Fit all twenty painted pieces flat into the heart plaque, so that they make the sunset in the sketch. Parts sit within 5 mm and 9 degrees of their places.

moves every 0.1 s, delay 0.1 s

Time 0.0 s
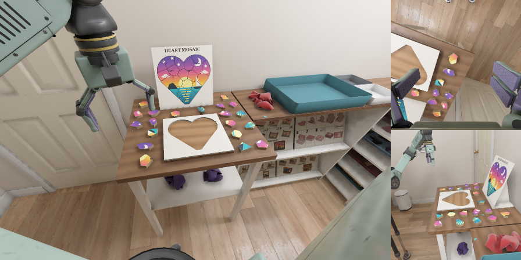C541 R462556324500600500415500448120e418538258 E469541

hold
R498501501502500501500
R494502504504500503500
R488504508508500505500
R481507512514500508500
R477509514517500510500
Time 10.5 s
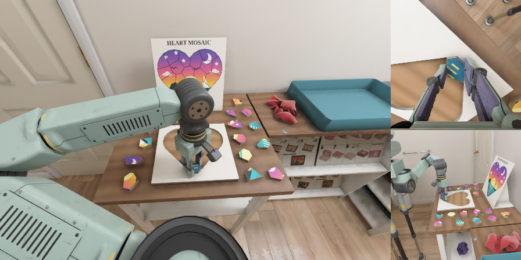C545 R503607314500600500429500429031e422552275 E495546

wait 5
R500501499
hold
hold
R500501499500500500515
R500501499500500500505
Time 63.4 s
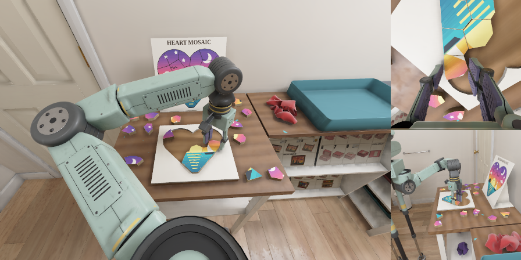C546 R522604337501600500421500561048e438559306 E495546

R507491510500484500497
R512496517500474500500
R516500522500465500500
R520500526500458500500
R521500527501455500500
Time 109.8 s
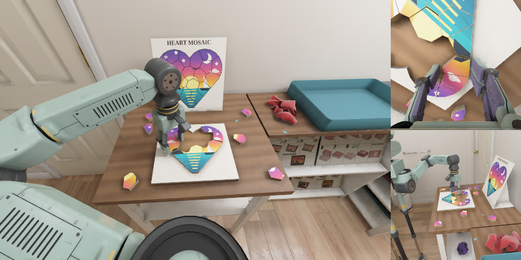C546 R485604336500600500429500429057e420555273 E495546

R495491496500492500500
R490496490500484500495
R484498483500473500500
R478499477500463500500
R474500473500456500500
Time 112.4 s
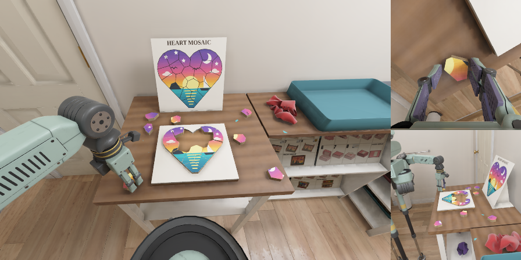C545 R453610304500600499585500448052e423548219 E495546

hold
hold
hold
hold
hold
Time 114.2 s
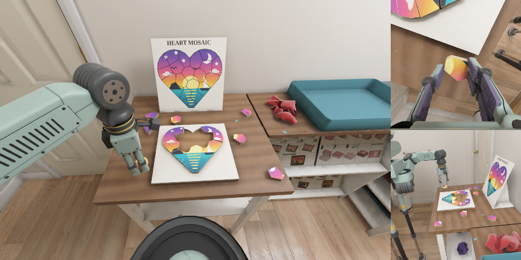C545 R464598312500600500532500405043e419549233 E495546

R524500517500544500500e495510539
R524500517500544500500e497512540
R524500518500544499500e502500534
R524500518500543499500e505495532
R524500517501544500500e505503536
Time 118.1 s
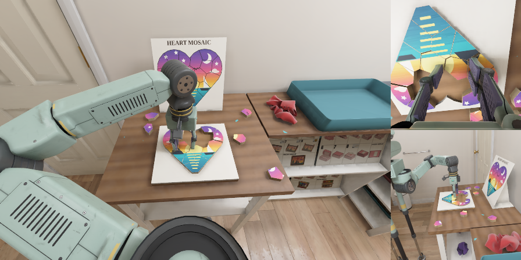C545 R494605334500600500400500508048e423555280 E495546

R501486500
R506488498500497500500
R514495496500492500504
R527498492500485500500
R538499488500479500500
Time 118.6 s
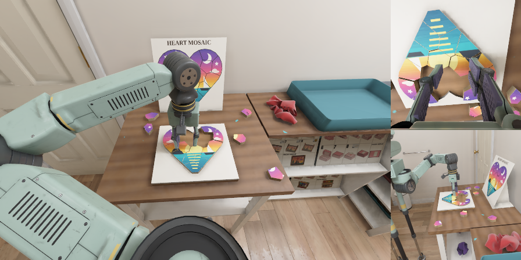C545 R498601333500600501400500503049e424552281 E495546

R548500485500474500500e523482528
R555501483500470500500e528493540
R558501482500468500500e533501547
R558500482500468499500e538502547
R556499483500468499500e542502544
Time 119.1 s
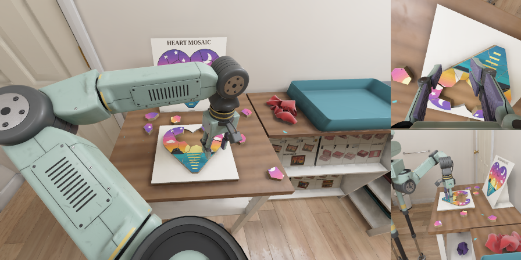C546 R524601325499600500411499454052e438545299 E495546

R557500482500468499500e548505544
R557500483500468499500e553507541
R557501483500468499500e556501534
R553503484500471499500e554503528
R544506486500476499500e545500518
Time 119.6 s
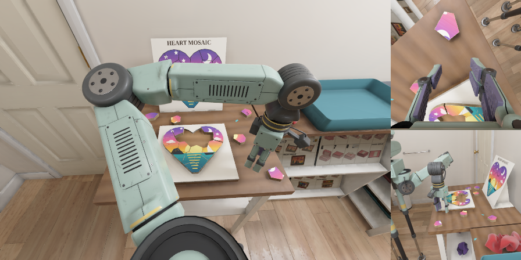C546 R555601316499600500453499412052e466546322 E495546

R531510490500482499500e532501511
R518512495501489499500e519509509
R508508498
R502504500500499499500
hold
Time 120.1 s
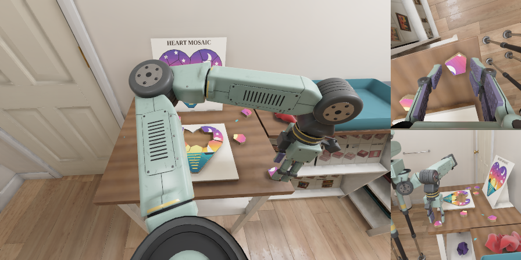C546 R570605311499600500479500402052e482548328 E495546

R500500500
hold
R500505500
R499510501500501500500
R499511501
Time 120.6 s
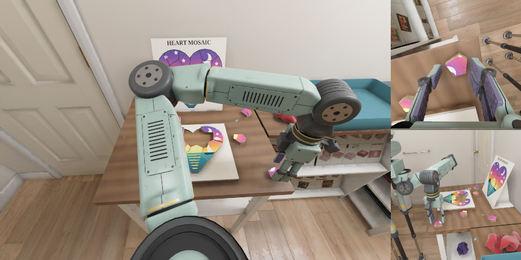C545 R570607312500600500479500402052e481549329 E495546

R499508500
R500505500
hold
hold
R500499500500500500487
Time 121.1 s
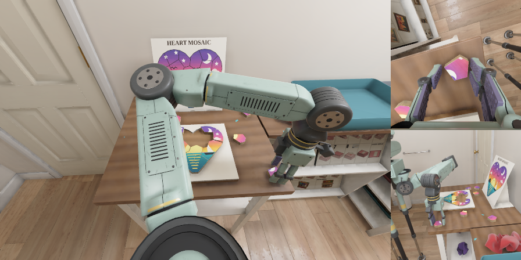C545 R570610312500600500479500402052e481550329 E495546

R500500500
hold
hold
hold
hold
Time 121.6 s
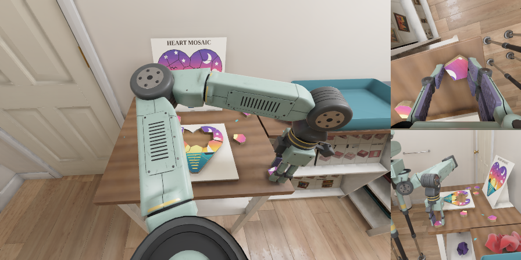C545 R570610312500600500479500402043e481550329 E495546

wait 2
R500490500
R499481500
R495477504500501500500
R488478508500503500500
R478482516500505500500
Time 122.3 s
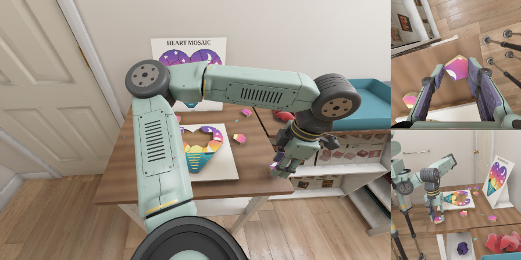C545 R568602313500600500477500403043e480547328 E495546

R468487522500507501500
R459493529499510501500
R454498532500511500500
R452500534500511500500e458516482
R452500533500511501500e461503476
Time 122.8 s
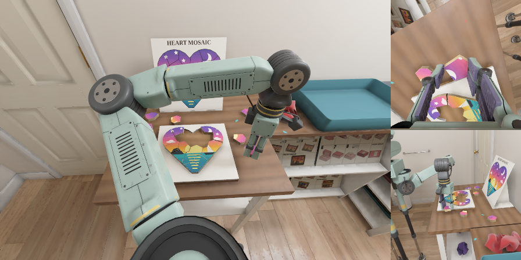C546 R548597327501600500461500408043e461553322 E495546

R452501534500511501500e464502475
R452501534501511501500e469495473
R457500530501510501500e475497477
R463500526501509501500e482503484
R475505518500506500500
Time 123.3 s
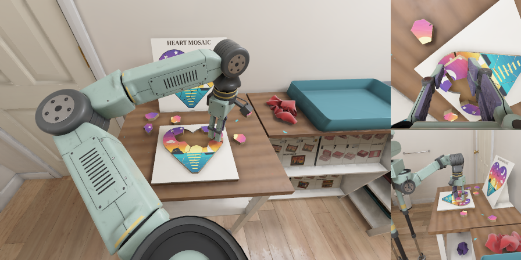C545 R523597344500600500444500417043e443554309 E495546

R485510511500504500500
R493510505
R498508501
hold
hold
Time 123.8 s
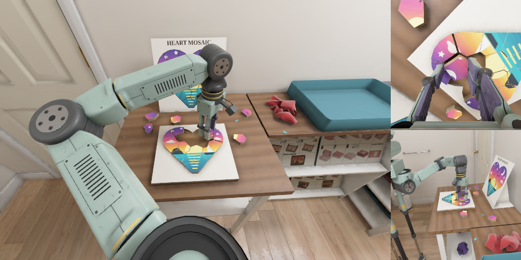C545 R516602348500600500440500420043e438558306 E495546

R501500500
hold
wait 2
R500501500
R501502500
R501504500
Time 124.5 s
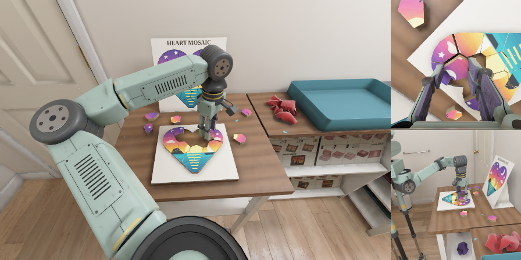C545 R517602348500600500440500420043e439558306 E495546

R500505500
R500506500
R500506500
R502504500
R503502500
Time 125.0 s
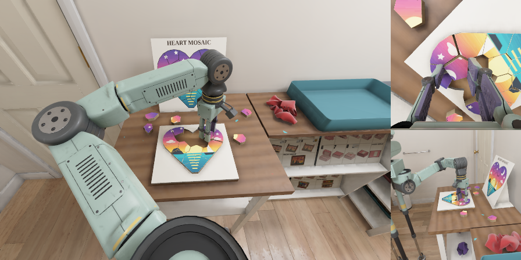C545 R517605348500600500440500420043e438560306 E495546

R502501500
R501501501
hold
R500501500
hold
hold
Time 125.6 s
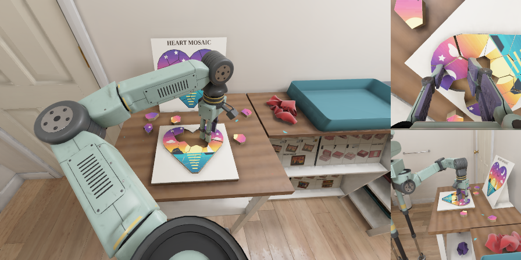C545 R518605348500600500440500420043e439560307 E495546

R501500500500500500515
R501500500500500500505
R500500500
hold
R499499500
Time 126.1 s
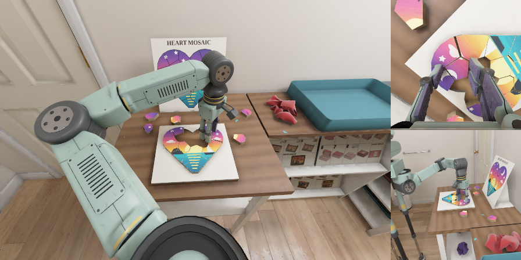C545 R518605348500600500440500420048e439560307 E495546

R500492500
R501486501500499500500
R505488504500496500500
R510494509500491500500
R519498517500483500500
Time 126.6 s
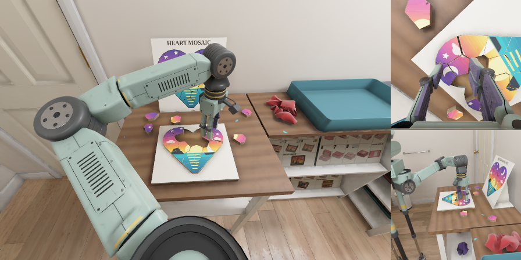C545 R519601350500600500443500418048e440558307 E495546

R529500524500476500500
R536500530500469500500
R540500535501465500500
R542500536501464500500
R544500537501463500500
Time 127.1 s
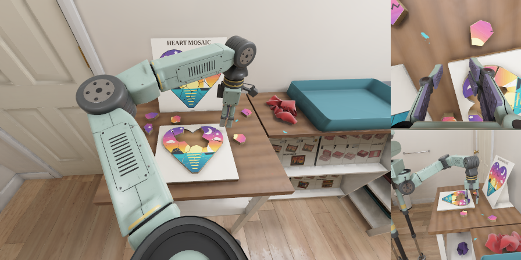C545 R537601365500600499494499400048e457552319 E495546

R542500536501463500500
R541501536501464500500
R539503533501466500500
R534506528502471500500
R523510520502480500500
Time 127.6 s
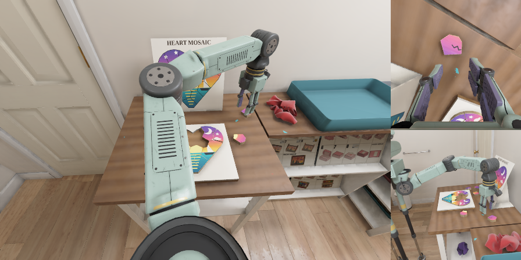C546 R558601384499600498556499417048e485550330 E495546

R514513513501488500500
R506510507501494500500
hold
R500499500501500499500
hold
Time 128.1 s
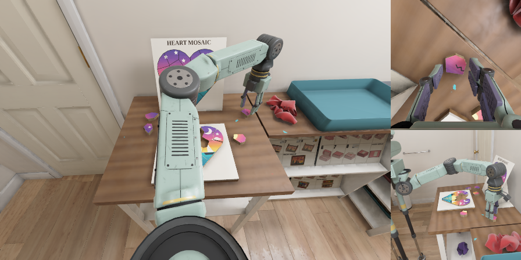C545 R564606389499600500569500427048e494552332 E495546

R500501500
R501505501
R501510501
R500511501
R500509500
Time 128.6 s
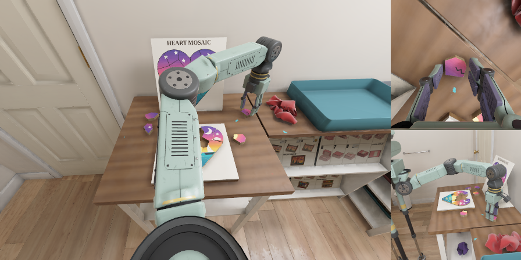C545 R564608389500600500568500427048e494553333 E495546

R500505500
hold
hold
R500500500500501500488
hold
R500500500500500500500
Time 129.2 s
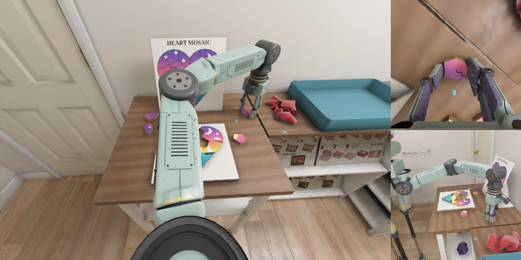C545 R564610389500600500568500427048e493554333 E495546

hold
hold
hold
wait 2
R500491500
R499481500
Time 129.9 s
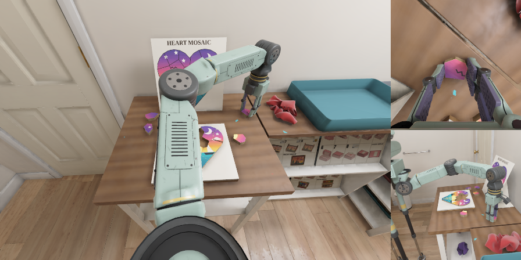C545 R564610389500600500568500427041e493554333 E495546

R494477497500504500500
R487477492500509500500
R475482485500516500500
R463486478500523500500
R452492472499530500500
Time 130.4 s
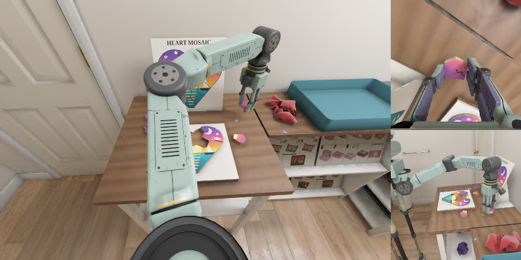C546 R556599384500600501554501416041e487549330 E495546

R446497468498534501500
R444500466498536501500
R445501467498535500500
R445501467499535500500
R444500467499536501500
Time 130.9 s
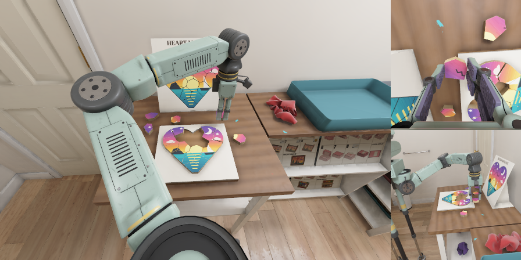C545 R527597367500600501493501400041e456549318 E495546

R444500467498536501500
R445500467498536500500e457506456
R450501470499532500500e464503456
R458501474499527501500e472501460
R470506482499520501500e482496468
